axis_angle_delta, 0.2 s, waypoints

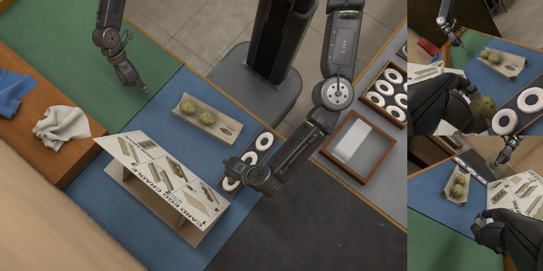R 552 -201 92, -1 0 -100, 24 97 0, 0, tips 27 66 79, 24 92 102, 5 34 54, -8 32 49, -18 31 46. L 586 282 146, 0 -1 -100, 0 100 -1, 39, tips 13 -11 105, 20 -63 106, 6 -63 105, -8 -36 47, -18 -35 43. Base. Camera 890 391 1419, -24 -20 -95, -64 77 1

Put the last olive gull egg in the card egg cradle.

right position: 0.0 0.0 0.0; rotation: -0.58 -0.80 0.10 0.1; thumb: 0.0 0.0 0.0; index: 0.0 0.0 0.0; middle: 0.0 -0.1 0.0; ring: 0.0 0.0 0.0; little: 0.0 0.0 0.0
left position: 0.0 0.0 0.3; gripper: 2.4; thumb: 0.1 -1.0 -0.1; index: -0.1 0.5 0.0; middle: 0.0 0.5 -0.1; ring: 0.0 0.1 0.1; little: 0.0 0.0 0.0
base: 0.0 0.0 0.0
